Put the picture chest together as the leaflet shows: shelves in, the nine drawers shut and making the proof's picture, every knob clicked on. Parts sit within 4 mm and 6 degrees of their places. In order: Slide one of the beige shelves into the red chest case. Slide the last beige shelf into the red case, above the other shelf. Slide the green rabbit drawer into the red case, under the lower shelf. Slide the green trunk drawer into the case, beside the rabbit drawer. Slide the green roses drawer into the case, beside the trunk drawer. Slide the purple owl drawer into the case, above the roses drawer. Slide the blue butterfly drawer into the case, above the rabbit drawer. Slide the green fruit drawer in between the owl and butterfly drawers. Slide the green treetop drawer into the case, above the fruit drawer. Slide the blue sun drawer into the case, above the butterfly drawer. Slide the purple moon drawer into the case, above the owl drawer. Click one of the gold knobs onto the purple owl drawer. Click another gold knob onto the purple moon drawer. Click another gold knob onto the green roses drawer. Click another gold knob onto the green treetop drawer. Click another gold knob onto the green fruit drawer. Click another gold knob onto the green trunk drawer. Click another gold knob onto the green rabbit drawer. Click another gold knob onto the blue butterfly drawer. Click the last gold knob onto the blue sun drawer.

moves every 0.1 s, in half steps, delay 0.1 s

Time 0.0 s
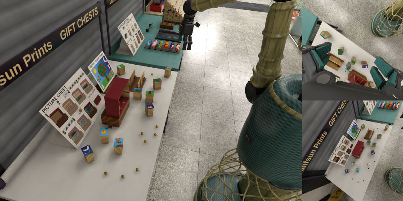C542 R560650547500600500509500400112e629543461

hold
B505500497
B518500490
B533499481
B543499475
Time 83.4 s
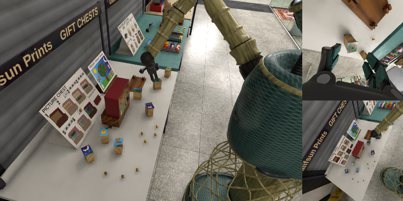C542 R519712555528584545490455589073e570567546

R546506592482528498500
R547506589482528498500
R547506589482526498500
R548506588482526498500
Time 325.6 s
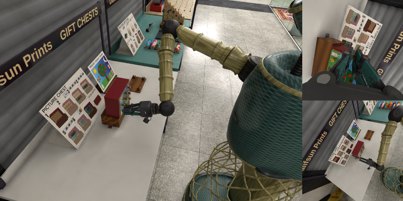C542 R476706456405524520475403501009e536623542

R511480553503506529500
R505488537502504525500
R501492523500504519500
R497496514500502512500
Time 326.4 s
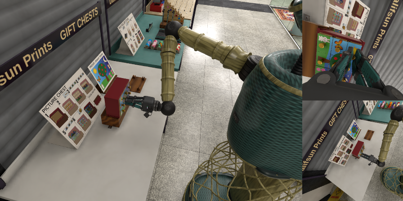C542 R477701467403500524500400500009e541628549

hold
hold
R496500498
R492500498
R491500501
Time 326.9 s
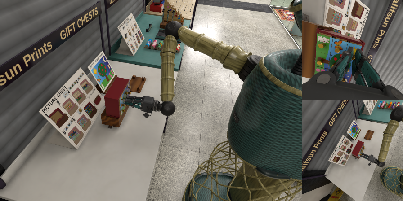C542 R477702467403500523500400500009e541628549

R491498501
R491498501
R491498501
R494500502
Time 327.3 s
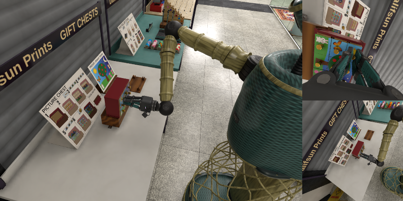C542 R475702468403500523500400500009e541628548

R496500501
R496500501
R496498501
R496498501
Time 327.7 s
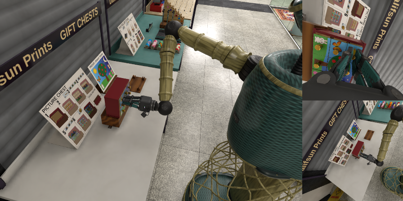C542 R473702468403500523500400500009e541627548

R496500501
R496500501
R497500499
R496500501
R493500500
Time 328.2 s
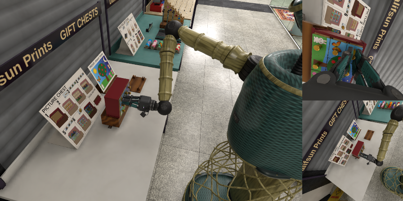C542 R472701468403500523500400500009e541627549

R493498500
R491498501
R489498502
R487498502
hold
R499500498
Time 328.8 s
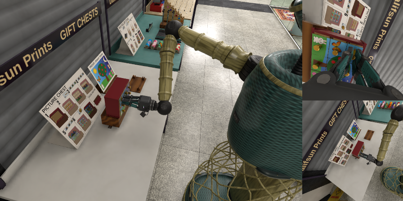C542 R472702469403500523500400500009e541627549

hold
hold
hold
hold
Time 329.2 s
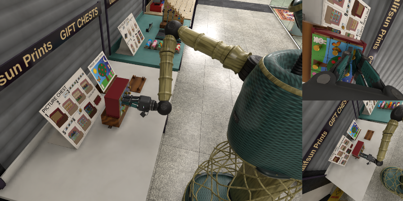C542 R472702469403500523500400500009e541627548

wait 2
R501500497
R503500498
R505500497
hold
R503500498
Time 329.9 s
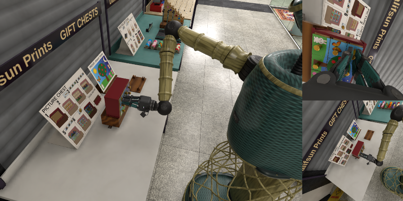C542 R473702468403500524500400500009e541627548

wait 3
R499500498
R496498498
R494498499
R493500500
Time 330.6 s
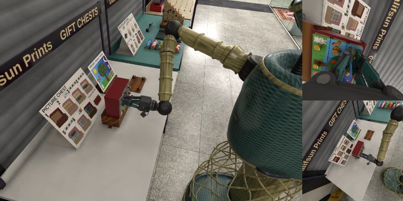C542 R473702468403500524500400500009e541627548

hold
R501500497
hold
hold
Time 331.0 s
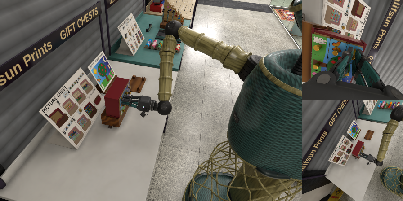C542 R472702468403500524500400500009e541627548

hold
R499498498
hold
R499500498500500500517
R501500497
hold
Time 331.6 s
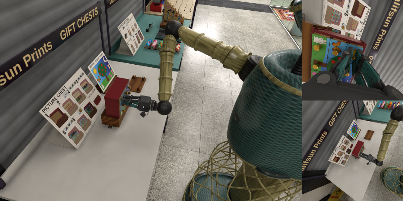C542 R472702469403500524500400500010e541627548

R502498499
hold
hold
hold
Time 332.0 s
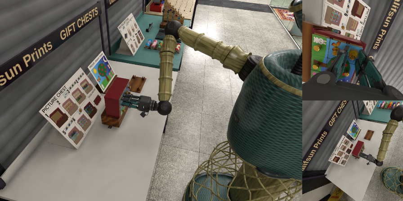C542 R472701468403500524500400500026e541627548

R512500497
R527500494500500500505
R538502489499500498500
R543508486499500496516
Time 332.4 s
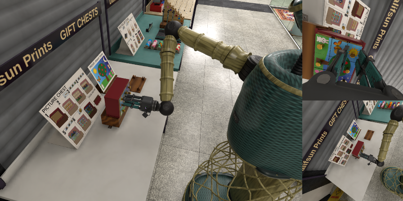C542 R476702467403500524500400500032e541627548

R550522477499500491500
R554538469497500488521
R552548463496500486500
R549550465497500485519
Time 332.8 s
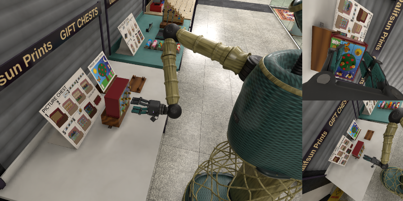C542 R488708462403508523492400502064e539631546

R541542468497500485500
R532532476497500488506
R524524482497500492500
R517518486498500494500
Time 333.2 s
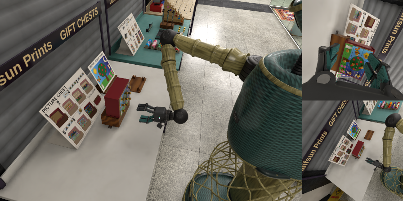C542 R496716456404518523482402504080e535638541

hold
hold
R500498500
hold
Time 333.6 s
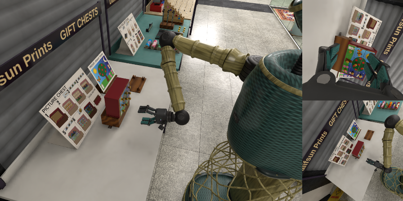C542 R498718455405520523480402505080e533640540

hold
hold
hold
hold
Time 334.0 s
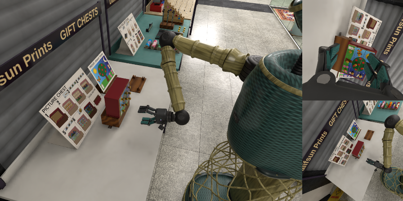C542 R498718455405520523480402505080e533640540

hold
hold
hold
hold
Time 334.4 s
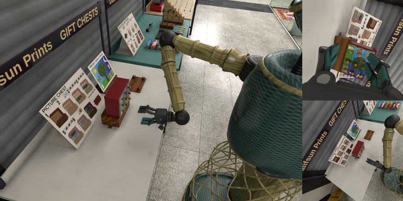C542 R498718455405520523480402505080e533640540

done
